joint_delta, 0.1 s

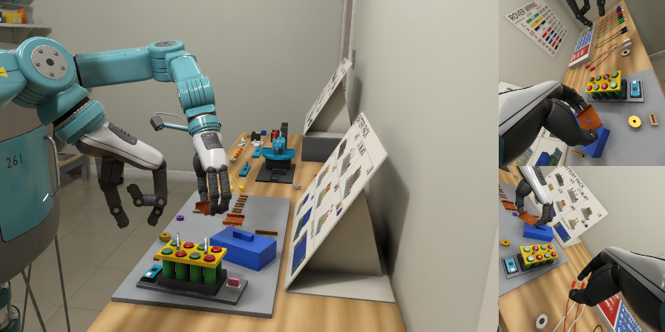R joints 110 76 -88 133 74 -71 47, 440 -265 197, 0 0 -100, 97 24 0, 12, tips 15 28 125, 15 66 125, 6 44 74. L joints 108 22 -105 97 86 -43 20, 510 -17 125, 0 1 -100, -52 86 1, 44, tips 15 -15 124, 24 -74 125, 7 -75 125. Torso joints 283. Camera 611 -827 442, -3 96 -28, 100 4 2

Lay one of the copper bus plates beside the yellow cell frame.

R500500500500500500500499t500500500i500500500m500500500 L477471533462574492358485t501493499i499503500m500503499
